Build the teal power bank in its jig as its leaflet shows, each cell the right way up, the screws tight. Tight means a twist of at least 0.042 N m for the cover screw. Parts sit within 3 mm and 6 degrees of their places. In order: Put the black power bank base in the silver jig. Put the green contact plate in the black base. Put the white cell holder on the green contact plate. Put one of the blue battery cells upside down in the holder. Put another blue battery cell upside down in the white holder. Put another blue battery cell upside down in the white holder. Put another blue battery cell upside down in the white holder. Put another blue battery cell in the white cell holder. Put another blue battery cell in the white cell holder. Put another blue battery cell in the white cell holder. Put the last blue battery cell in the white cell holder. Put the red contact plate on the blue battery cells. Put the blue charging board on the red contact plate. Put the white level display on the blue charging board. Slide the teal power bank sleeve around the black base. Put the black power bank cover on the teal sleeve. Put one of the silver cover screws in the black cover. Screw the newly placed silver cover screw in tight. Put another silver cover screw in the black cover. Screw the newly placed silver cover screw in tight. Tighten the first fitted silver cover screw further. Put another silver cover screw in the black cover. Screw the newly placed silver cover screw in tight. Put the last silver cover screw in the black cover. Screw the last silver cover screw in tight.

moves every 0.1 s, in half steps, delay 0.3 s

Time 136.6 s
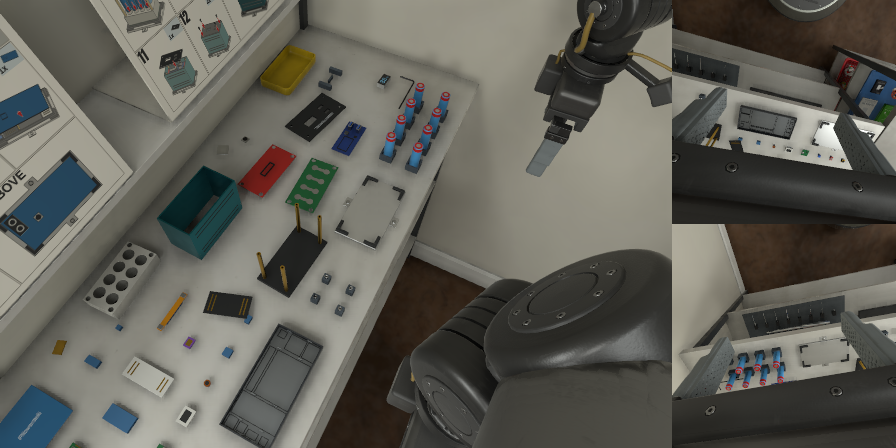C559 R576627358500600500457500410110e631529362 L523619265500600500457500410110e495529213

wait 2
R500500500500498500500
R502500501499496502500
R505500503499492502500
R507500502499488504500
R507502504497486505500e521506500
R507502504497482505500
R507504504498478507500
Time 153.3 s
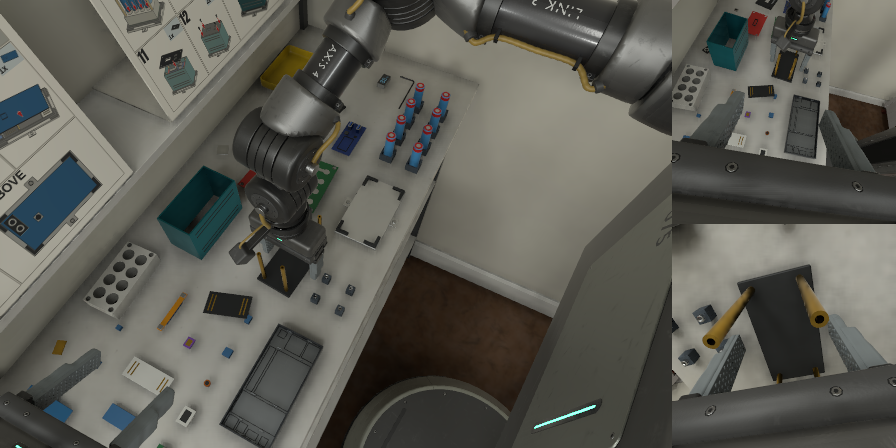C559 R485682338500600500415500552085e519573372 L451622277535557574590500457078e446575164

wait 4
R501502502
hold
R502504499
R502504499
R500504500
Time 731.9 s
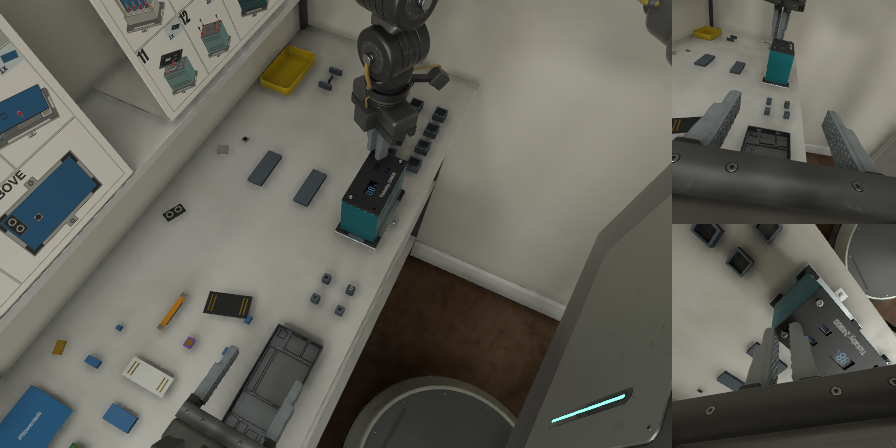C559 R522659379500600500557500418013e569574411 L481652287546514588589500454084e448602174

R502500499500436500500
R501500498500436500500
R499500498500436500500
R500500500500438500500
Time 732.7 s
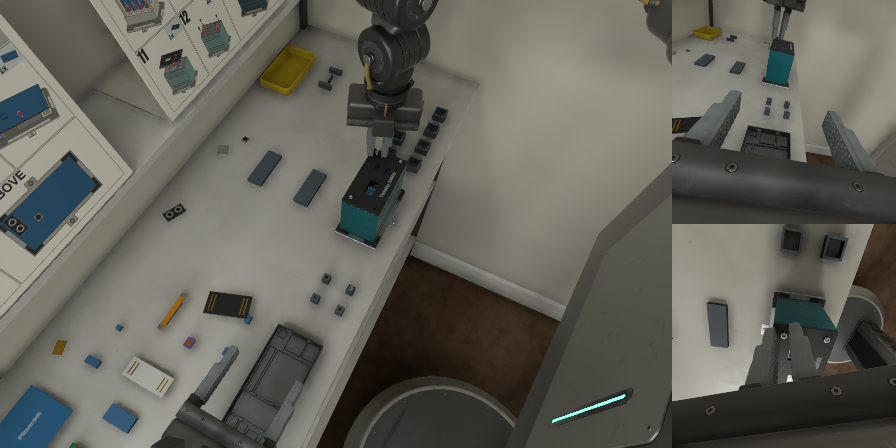C559 R522659379500600500600500496013e569573411 L481652287546514588589500454084e448602174

R500500500500436500500
R500500500500436500500
R500500500500436500500
R502500499498436501500
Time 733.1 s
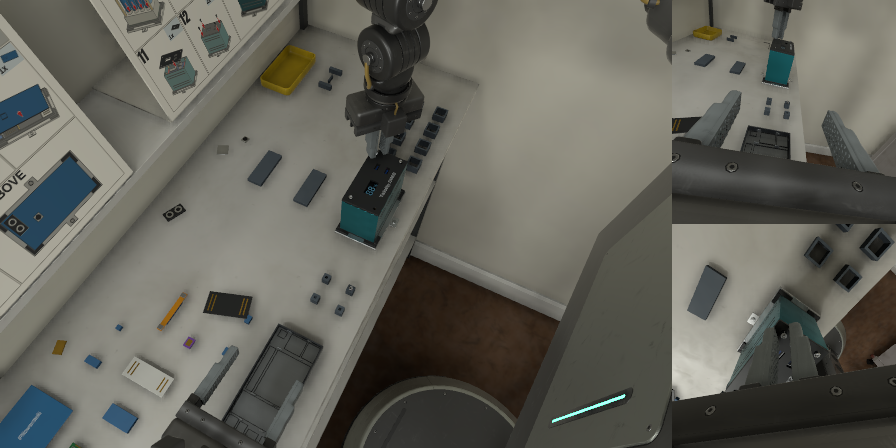C559 R522659380500600500591500542013e569573411 L481652287546514588589500454084e448602174

R502500499498436501500
R500500500500438500500
R500500500501446502500
R500500500501470502500
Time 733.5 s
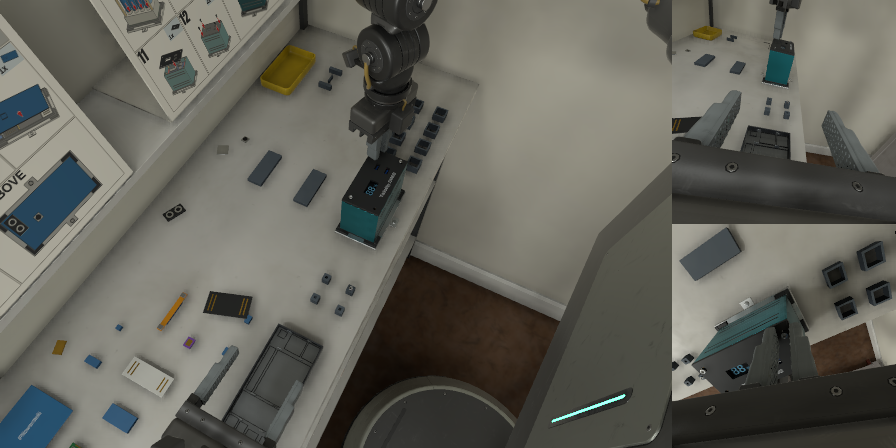C559 R522659379500600500562500578013e569572411 L481652287546514588589500454084e448602174

R502500501500490500500
hold
R500498500
hold
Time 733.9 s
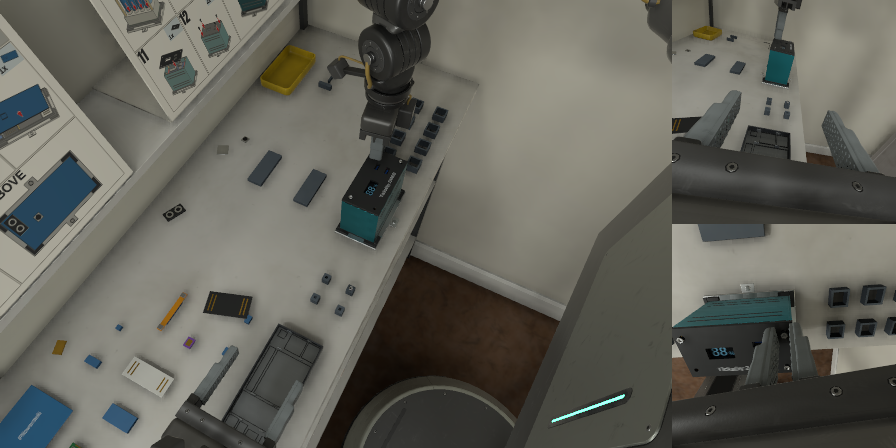C559 R522659379500600500531501595013e569572412 L481652287546514588589500454084e448602174

hold
hold
R500500500500500500496
hold
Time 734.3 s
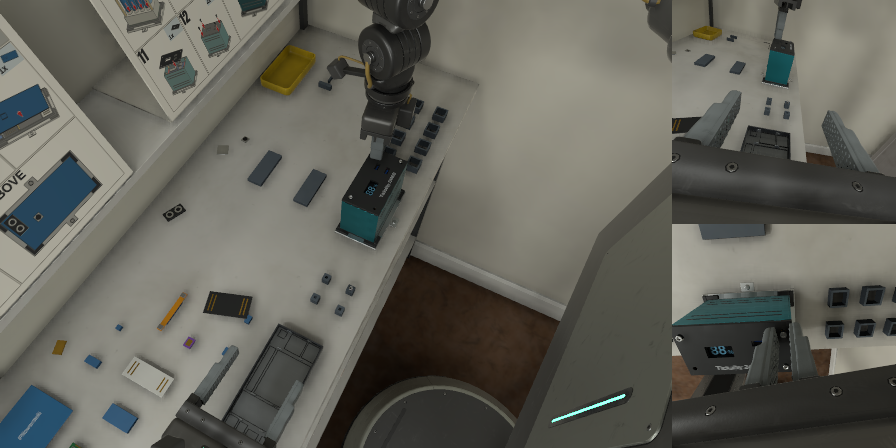C559 R522659379500600499530501595013e569572411 L481652287546514588589500454084e448602174

hold
R500500500500500500505
R500500500500500500505
R500500500500500500505
R500500500500500500505
hold
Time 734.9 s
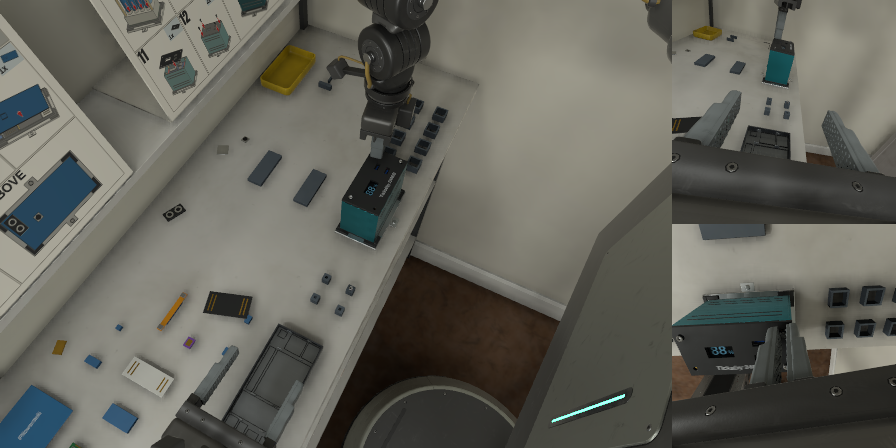C559 R522659379500600499530501595007e569572411 L481652287546514588589500454084e448602174

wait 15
R500500500500512500500
R500500500500544500500
R500500500500570500500
R500500500500580500500
R500500500500582500500
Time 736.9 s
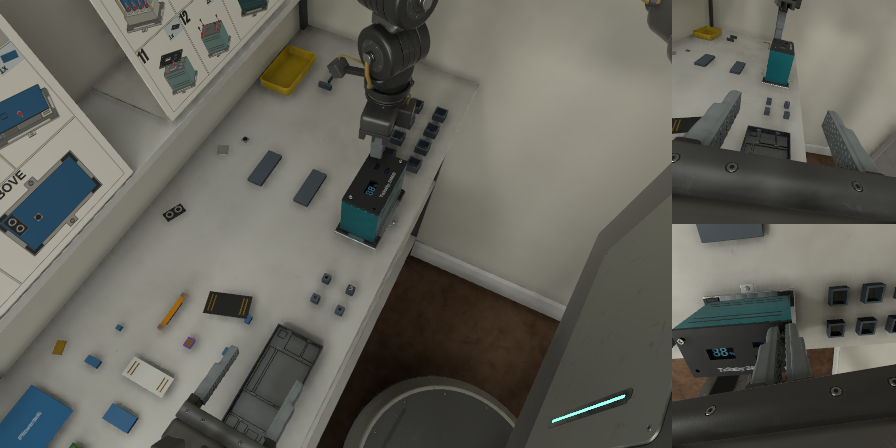C559 R522659379500600499537501593006e569572411 L481652287546514588589500454084e448602174

R500500500500582500500
R500500500500582500500
R500500500500582500500
R500500500500584500500
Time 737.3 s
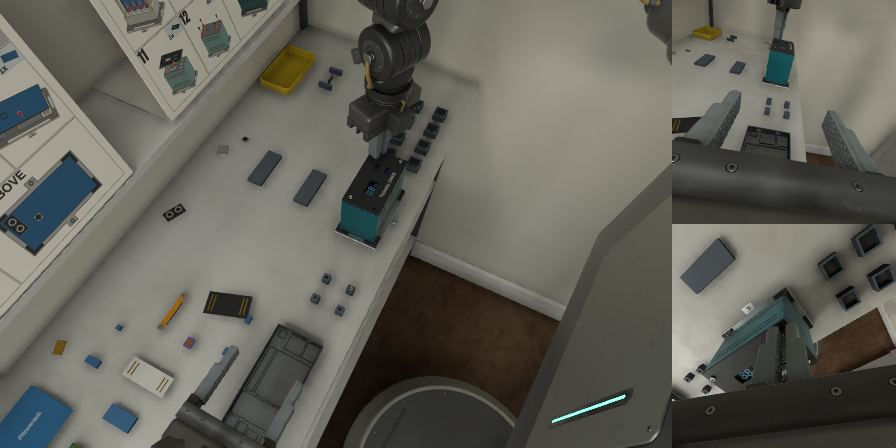C559 R522659379500600499582501558006e570574412 L481652287546514588589500454084e448602174

R500500500500582500500
R500500500500582500500
R500500500500582500500
R500500500500582500500
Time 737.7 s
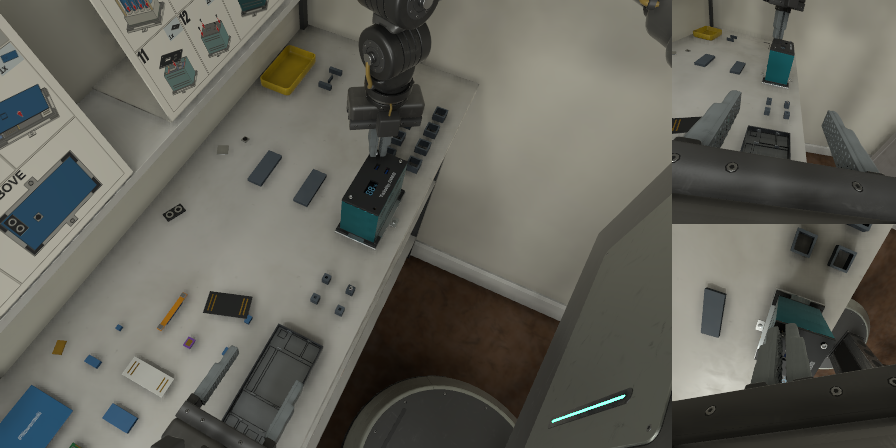C559 R522659379499600500600501501006e570575411 L481652287546514588589500454084e448602174

R500500500500582500500
R500500500500582500500
R500500500500584500500
R500500500500582500500
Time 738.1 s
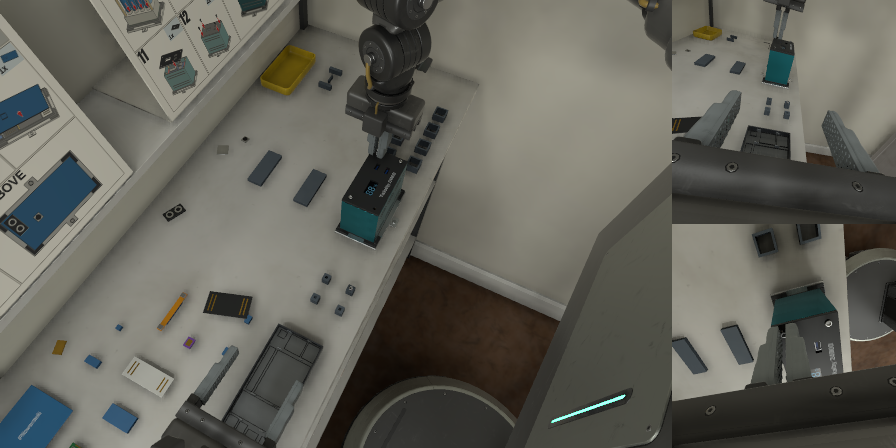C559 R522659379499600500584501445006e570577411 L481652287546514588589500454084e448602174

R500500500500582500500
R500500500500582500500
R500500500500582500500
R500500500500582500500
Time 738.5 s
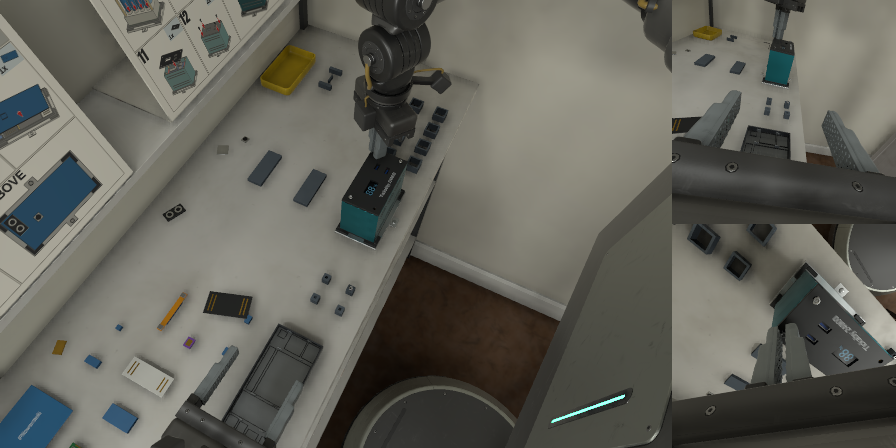C559 R522659379500600501538501408006e570578411 L481652287546514588589500454084e448602174

R500500500500570500500
R500500500498540501500
hold
R500500500500502500500
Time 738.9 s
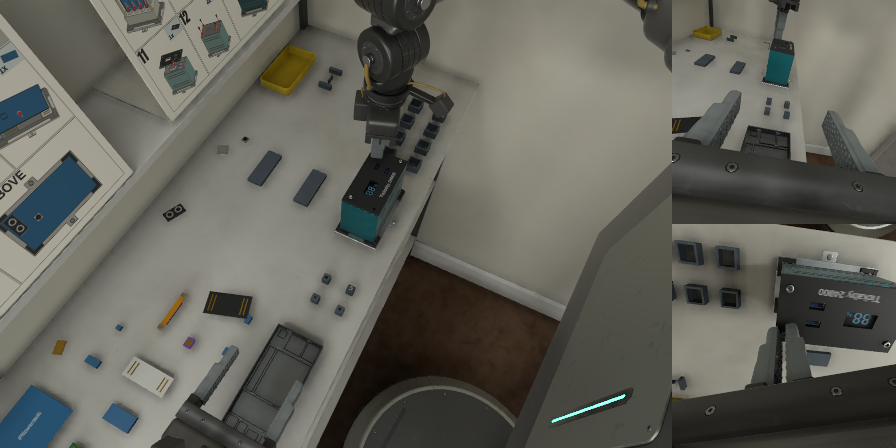C559 R522659379500600501480501402006e570578411 L481652287546514588589500454084e448602174

hold
hold
R500500500500500500514
R500500500500500500507
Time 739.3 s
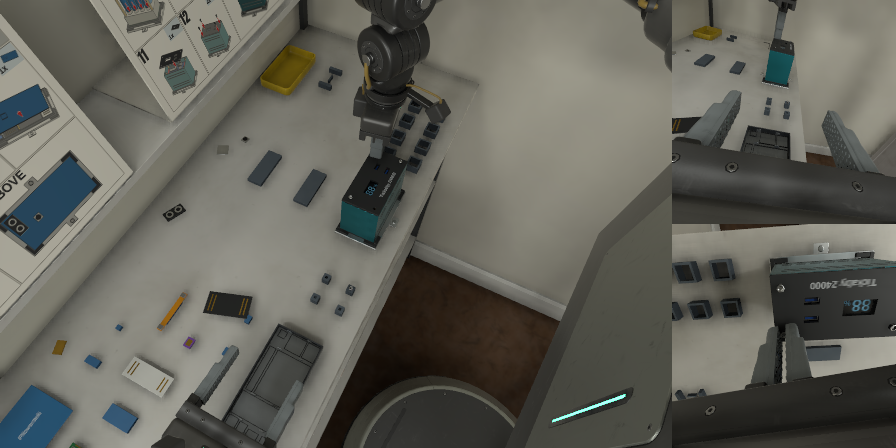C559 R522659379500600500469500405006e570578411 L481652287546514588589500454084e448602174

hold
hold
hold
hold
hold
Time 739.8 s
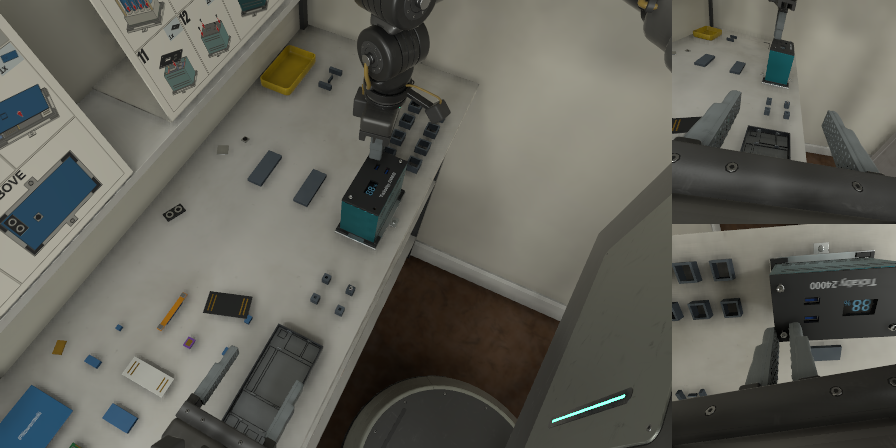C559 R522659379500600500469500405013e570578411 L481652287546514588589500454084e448602174

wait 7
R500500500500490500500
R500500500500466500500
R500500500500446500500
R502500499500438500500
R502500499500436500500
R500498500500436500500
